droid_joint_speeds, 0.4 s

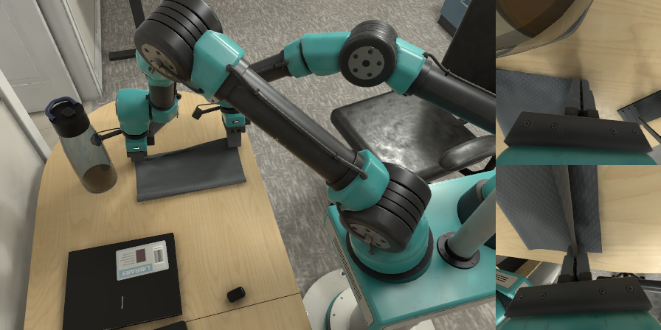R joints -53 85 55 7 65 144, 451 403 26, -34 6 -94, 94 -3 -34, 2. L joints 40 38 105 -55 27 96, 469 682 22, 0 16 -99, 100 -3 0, 2. Camera -286 546 862, 60 -15 -78, -24 -97 0

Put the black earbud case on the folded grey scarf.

[0.02, 0.02, -0.07, -0.02, 0.05, -0.01, 0.72, -0.02, 0.02, -0.05, 0.05, 0.03, -0.04, 0.72]
